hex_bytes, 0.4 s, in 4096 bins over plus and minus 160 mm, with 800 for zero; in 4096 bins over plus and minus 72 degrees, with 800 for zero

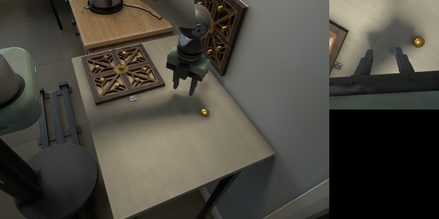R 78 508 486, -1 100 0, 88 1 -48, 44. Camera 1403, 3 79 62, 100 -4 0

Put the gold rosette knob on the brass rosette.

7CAB928BF7F78057C99A9
